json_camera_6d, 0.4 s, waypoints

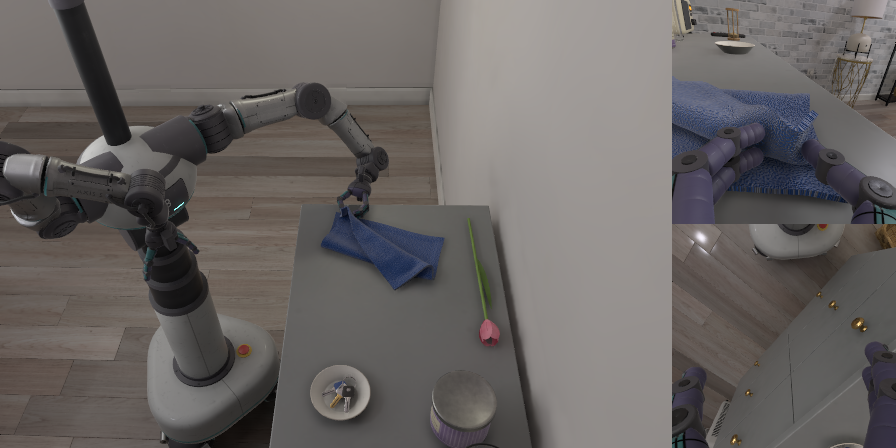R -304 69 1103, 4 69 72, 74 -50 44, 83, tips 0 -50 96, 8 49 97, -8 49 97. L 31 -28 1394, -35 75 -56, -93 -23 27, 20, tips 0 15 95, 8 -16 96, -8 -16 96. Camera 1009, -4 -69 -72
{"right": {"position": [-0.304, 0.069, 1.103], "rotation": [-0.670, -0.514, 0.535, 0.741, -0.503, 0.444], "gripper": 0.083, "thumb": [0.000, -0.050, 0.096], "index": [0.008, 0.049, 0.097], "middle": [-0.008, 0.049, 0.097]}, "left": {"position": [0.031, -0.028, 1.394], "rotation": [-0.076, -0.623, -0.779, -0.934, -0.230, 0.275], "gripper": 0.020, "thumb": [0.000, 0.015, 0.095], "index": [0.008, -0.016, 0.096], "middle": [-0.008, -0.016, 0.096]}}

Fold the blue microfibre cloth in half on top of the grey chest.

{"right": {"position": [-0.304, 0.070, 1.103], "rotation": [-0.670, -0.514, 0.535, 0.741, -0.504, 0.444], "gripper": 0.083, "thumb": [0.000, -0.050, 0.096], "index": [0.008, 0.049, 0.097], "middle": [-0.008, 0.049, 0.097]}, "left": {"position": [0.038, -0.044, 1.399], "rotation": [-0.082, -0.609, -0.789, -0.934, -0.229, 0.275], "gripper": 0.009, "thumb": [0.000, 0.010, 0.095], "index": [0.008, -0.011, 0.096], "middle": [-0.008, -0.011, 0.096]}}
